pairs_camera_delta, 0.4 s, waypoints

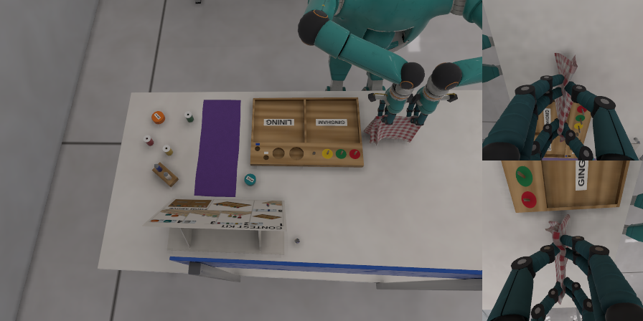R 490 -152 1146, 9 36 93, 5 -93 35, 0, tips 0 -10 146, 12 5 147, -12 6 147. L 585 -149 1138, 9 36 93, -5 93 -35, 0, tips 0 11 146, 12 -5 147, -12 -6 147. Base. Camera 1216, -9 -36 -93

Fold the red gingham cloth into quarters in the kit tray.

R: position x=-6 y=-8 z=-24 rotation rx=+0.1 ry=-0.1 rz=+0.1 grip=+1 thumb thumb_x=+0 thumb_y=+10 thumb_z=-4 index index_x=+0 index_y=-7 index_z=-3 middle middle_x=+0 middle_y=-7 middle_z=-3 | L: position x=-3 y=-9 z=-24 rotation rx=+0.0 ry=+0.0 rz=-0.1 thumb thumb_x=+0 thumb_y=-9 thumb_z=-4 index index_x=+0 index_y=+6 index_z=-3 middle middle_x=+0 middle_y=+7 middle_z=-3 | base forward=+0 left=+0 turn_left=+0.0
